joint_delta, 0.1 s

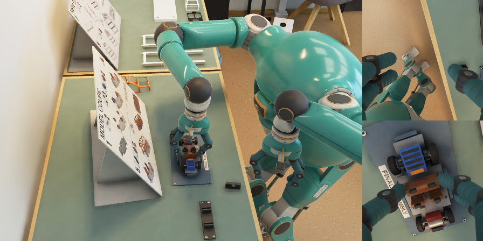R joints 125 31 -75 94 -83 93 -57, 450 66 56, 6 -3 -100, 84 -54 7, 46, tips 0 -28 146, 12 25 148, -12 46 146. L joints 119 110 -59 129 -57 104 14, 335 327 170, 0 0 -100, 79 -61 0, 60, tips 0 39 146, 12 -38 147, -12 -38 147. Torso joints 375. Base. Camera 827 895 1002, -28 -68 -67, -93 38 1

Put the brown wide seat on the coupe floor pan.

R497500498501497498502485t500510497i500484495m500500500 L500500500500500500500501t500499500i500500500m500500500 B500500500
